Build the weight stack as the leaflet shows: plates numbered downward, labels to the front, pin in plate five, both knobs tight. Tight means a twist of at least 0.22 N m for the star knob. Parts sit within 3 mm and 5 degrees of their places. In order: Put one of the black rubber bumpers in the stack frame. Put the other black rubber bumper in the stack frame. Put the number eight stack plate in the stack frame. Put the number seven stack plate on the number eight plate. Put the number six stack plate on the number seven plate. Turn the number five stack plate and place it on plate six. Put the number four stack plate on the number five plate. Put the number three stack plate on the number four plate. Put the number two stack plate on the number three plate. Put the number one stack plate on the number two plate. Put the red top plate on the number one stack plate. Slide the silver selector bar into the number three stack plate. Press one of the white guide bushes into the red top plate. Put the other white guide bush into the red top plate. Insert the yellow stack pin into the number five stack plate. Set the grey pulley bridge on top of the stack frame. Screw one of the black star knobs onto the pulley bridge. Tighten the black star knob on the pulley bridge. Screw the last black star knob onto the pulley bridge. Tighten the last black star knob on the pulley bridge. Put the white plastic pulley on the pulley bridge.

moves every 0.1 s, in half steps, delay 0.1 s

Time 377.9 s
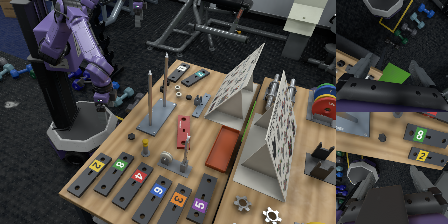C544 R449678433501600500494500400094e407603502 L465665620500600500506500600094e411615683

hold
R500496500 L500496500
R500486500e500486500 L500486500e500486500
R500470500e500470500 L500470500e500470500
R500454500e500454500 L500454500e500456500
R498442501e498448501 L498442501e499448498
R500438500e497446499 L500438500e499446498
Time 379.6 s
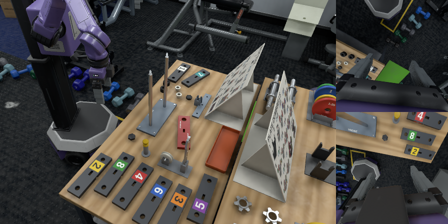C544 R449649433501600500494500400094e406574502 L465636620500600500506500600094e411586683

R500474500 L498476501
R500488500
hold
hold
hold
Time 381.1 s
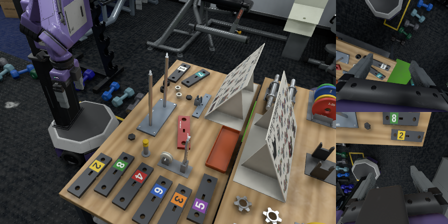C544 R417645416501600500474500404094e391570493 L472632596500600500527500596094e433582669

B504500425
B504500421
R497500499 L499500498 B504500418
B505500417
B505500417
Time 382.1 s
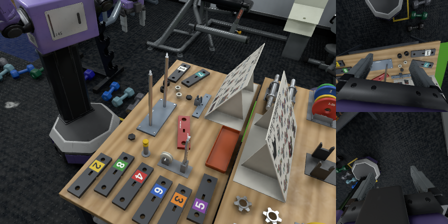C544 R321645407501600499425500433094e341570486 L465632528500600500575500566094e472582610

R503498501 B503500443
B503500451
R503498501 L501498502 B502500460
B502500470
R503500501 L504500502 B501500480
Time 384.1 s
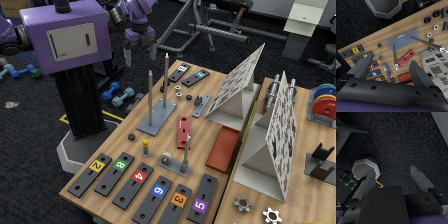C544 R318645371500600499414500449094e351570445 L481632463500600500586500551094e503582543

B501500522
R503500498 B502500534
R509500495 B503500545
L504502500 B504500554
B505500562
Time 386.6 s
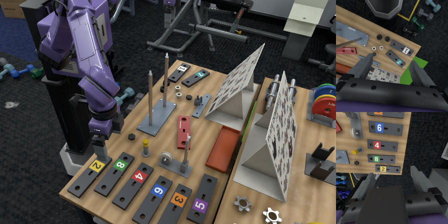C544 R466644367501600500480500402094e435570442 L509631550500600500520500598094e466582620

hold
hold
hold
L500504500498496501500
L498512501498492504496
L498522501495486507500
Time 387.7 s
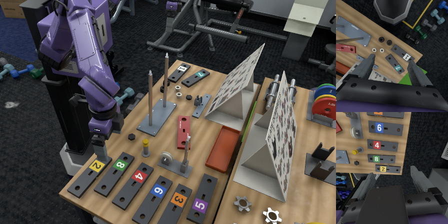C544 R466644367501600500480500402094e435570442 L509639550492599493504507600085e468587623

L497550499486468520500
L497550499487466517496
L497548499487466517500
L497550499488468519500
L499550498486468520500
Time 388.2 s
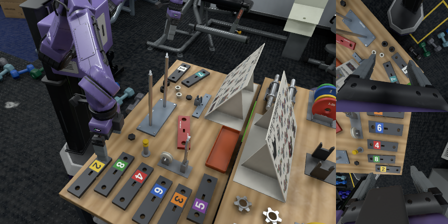C544 R466644367501600500480500402094e435570442 L508651549481595477474517595081e471597630

L499550498486468520496
L499550498485466518500
L499548498487466517500
L499548498487468517500
L501548497488468519496
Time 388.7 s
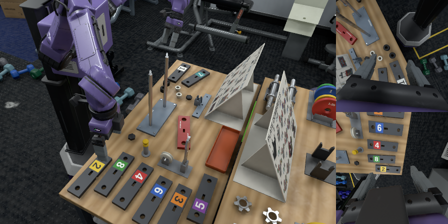C544 R466644367501600500480500402094e435570442 L508662549475589462448521583077e470606635

L500550496486468520500
L501550497486466520500
L501548497485466518500
L502548499487468517495
L502548499487468517500
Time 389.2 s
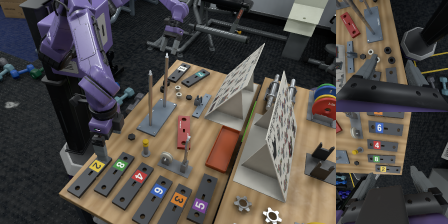C544 R466644367501600500480500402094e435570442 L508673548474580446426520565068e468614640

L502548499488468519500
L502548499486466520500
L502548499486466520496
L502548499487466517500
L503548501487468517500
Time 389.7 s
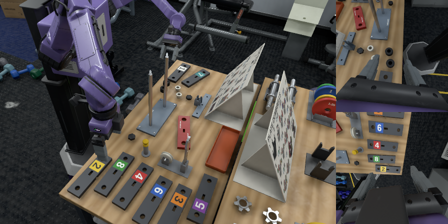C544 R466644367501600500480500402094e435570442 L508684547479570432410513542064e466622643

L504548500487468517500
L505548501488468519500
L504544500487470517500
L503538501490472515503
L503528501492480509500
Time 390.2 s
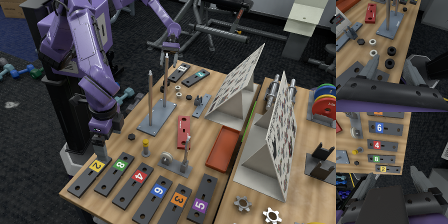C544 R466644367501600500480500402094e435570442 L509694547488560421402503518066e463627645

L502520499495486507495
hold
hold
hold
hold
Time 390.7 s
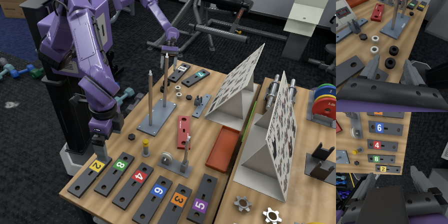C544 R466644367501600500480500402094e435570442 L510698547492558419401500510062e463628645

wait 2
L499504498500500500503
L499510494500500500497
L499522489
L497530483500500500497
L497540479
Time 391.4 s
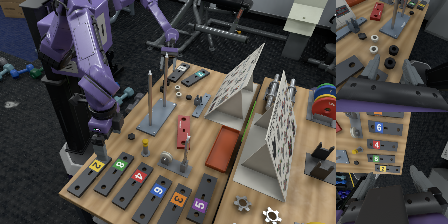C544 R466644367501600500480500402094e435570442 L510701545491558419401500510058e465629644

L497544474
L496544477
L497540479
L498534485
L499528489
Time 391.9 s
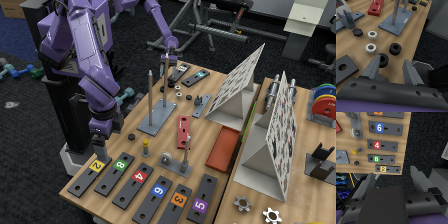C544 R466644367501600500480500402094e435570442 L509710540491558419401499510058e471632640

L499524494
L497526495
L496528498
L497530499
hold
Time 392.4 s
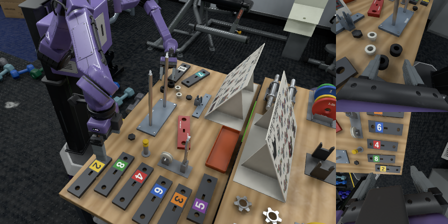C544 R466644367501600500480500402094e435570442 L509711539493556417401503510058e471634639

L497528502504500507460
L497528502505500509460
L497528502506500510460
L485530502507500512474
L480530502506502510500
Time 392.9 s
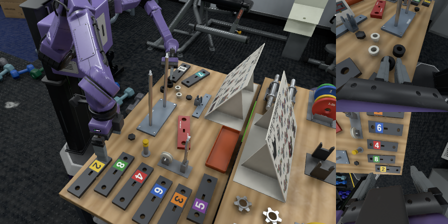C544 R466645367501600500480500402094e435570442 L512711539495555417400504509016e471634639

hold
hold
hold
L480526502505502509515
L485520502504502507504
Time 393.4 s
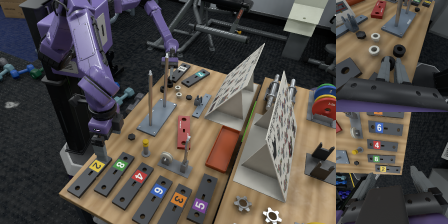C544 R466644367501600500480500402094e435570442 L511711538495555416400504509024e471634639

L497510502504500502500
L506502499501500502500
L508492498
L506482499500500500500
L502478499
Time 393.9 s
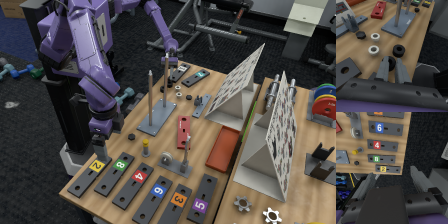C544 R467644367501600500480500402094e435570442 L511710539496555416400505508020e471634640

L501480502502500499540
L503490501503498501540
L503494498501496502538
L505498493502492503500
L507498492503488505500
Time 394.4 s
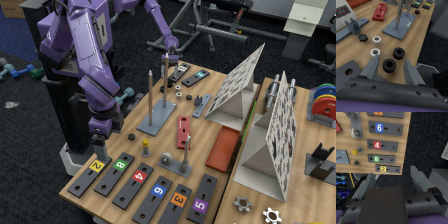C544 R466644367501600500480500402094e435570442 L512707538497555417400504506062e470632640

L509498488503486505500
L510500490503486505500
L508500491502488503500
L506500494502492503500
hold
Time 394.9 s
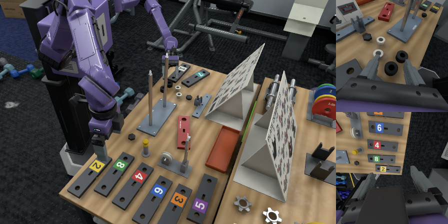C544 R466644367501600500480500402094e435570442 L514706536503557418400500497062e472631639

hold
L500500500500498500500
hold
hold
L500502500
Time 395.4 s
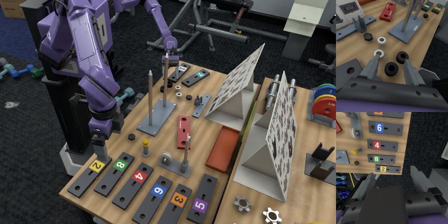C544 R466644367501600500480500402094e435570442 L514706536504557418400500496062e472631639

L499504498
L497508499
L497512499
L497516499
L497518499e500518500
Re500500500 L498518501
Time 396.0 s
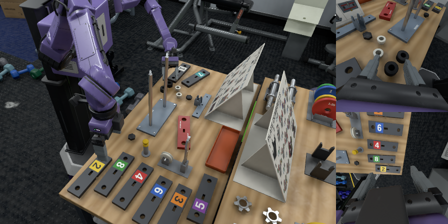C544 R466644367501600500480500402094e435570442 L514708536504557418400500496062e472632639

L498516501e498520501
Re502492499 L497514499
L496520500e499518498
L499514498
L498518501
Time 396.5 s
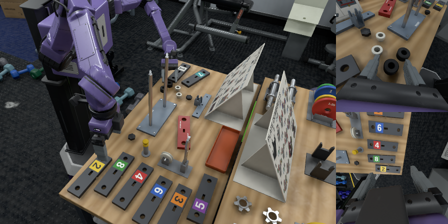C544 R466644367501600500480500402094e435570442 L513712535504557418400500496062e472636638

L498512501
L500508500
hold
L500502500
hold
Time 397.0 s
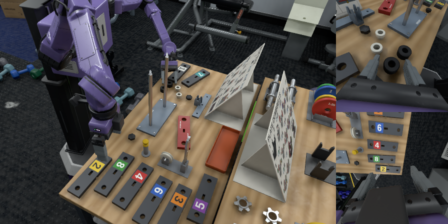C544 R466644367501600500480500402094e435570442 L513715535504557418400500496062e472637638

L498500501501502502500
hold
hold
hold
L500500500500500500460
L500500500499500498460
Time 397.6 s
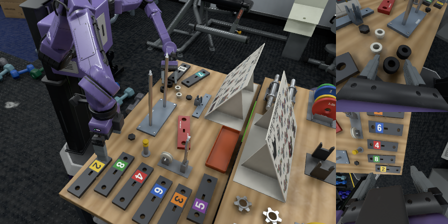C544 R466644367501600500480500402094e435570442 L513715536502558418400499496062e472637638

L500500500499500498460
L500500500500500500490
L500500500500500500490
L500500500500500500490
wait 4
L500494500
L500486500
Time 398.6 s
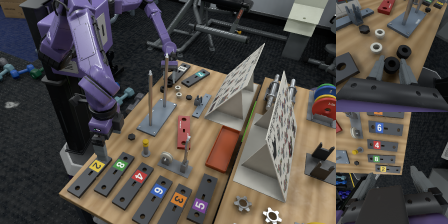C544 R466644367501600500480500402094e435570442 L513715536503557418400500496039e472637638

L499470498
L498456497500498500500
L495438491
L491424484500496500500
L488406475500496500500
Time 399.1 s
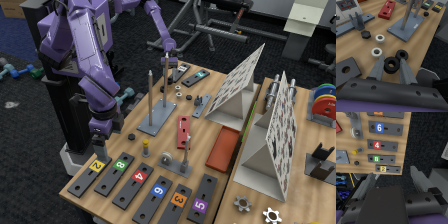C544 R466644367501600500480500402094e435570442 L512706535504557418400500495039e470631640

L485396469501494502500
L485390465500494500500
L485388465498494501500e492436498
L484386463498492501500
L484386463500492500500
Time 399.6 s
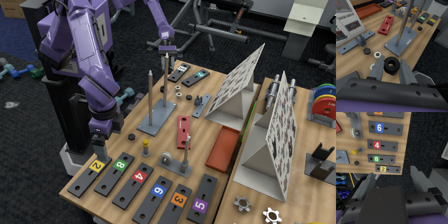C544 R466644367501600500480500402094e435570442 L510685529507557418400500491039e469621641

L484386463500492500500
L484386463500492500500
L484386463500492500500
L484386463500492500500
L484388463500494500500
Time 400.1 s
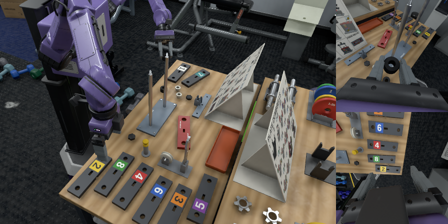C544 R466644367501600500480500402094e435570442 L506657520513558419401500484039e465601637

L483392462498494501500
L483402454498492501500e485430465
L482416444500490500500
L482436428500490500500
L478454413500490500500
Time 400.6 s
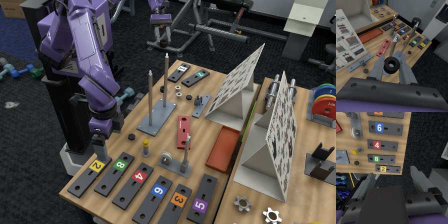C544 R466644367501600500480500402094e435570442 L503637511517558420402499478039e462589631

L479472403499490498500
L479482399499488498500
L479488399497488499500
L479488403497490499500
L481492410
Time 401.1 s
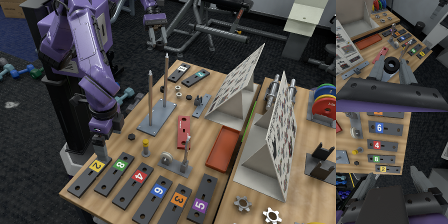C544 R466644367501600500480500402094e435570442 L498629488525558422405499469039e458567602

L482498416499496498500
L484502419
L485502421500498500500
L486504423
L488504426
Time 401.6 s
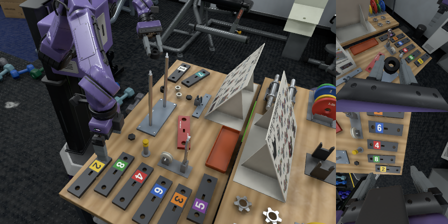C544 R466644367501600500480500402094e435570442 L494629469527558423406499467039e454563582

L489506433
L491504443
L492504458
L495500471
hold
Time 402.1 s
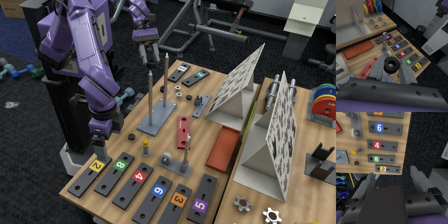C544 R466644367501600500480500402094e435570442 L492630455527558423406499467039e453564570

hold
L500500500
hold
hold
L500502500
hold
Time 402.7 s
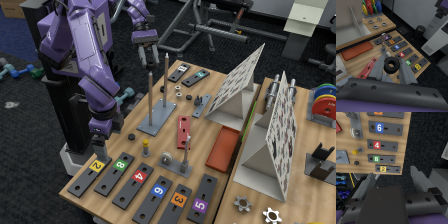C544 R466644367501600500480500402094e435570442 L492630454527558423406499467039e453564569

L499508503
L499510503499500498500
L498514501
L498516501
L498518501
